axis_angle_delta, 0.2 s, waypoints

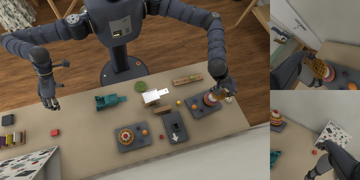R 380 -420 224, 0 0 -100, 91 -42 0, 96, tips 15 -12 123, 21 106 124, 4 106 125, -13 107 122, -28 104 102. L 654 348 159, 0 0 -100, -59 -81 0, 70, tips 15 -3 125, 24 -88 125, 6 -88 125, -10 -42 56, -22 -42 51. Camera 764 -169 932, -36 13 -92, 38 92 -2

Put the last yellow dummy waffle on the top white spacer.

right position: 0.0 0.0 0.0; rotation: 0.14 0.10 0.99 0.1; thumb: 0.0 0.0 0.0
left position: 0.0 0.1 -0.8; rotation: 0.43 -0.84 -0.34 0.4; gripper: 5.6; thumb: 0.1 -1.4 0.0; index: -0.1 0.9 0.0; middle: 0.0 0.6 -0.1; ring: 0.0 0.0 0.0; little: 0.0 0.0 0.0
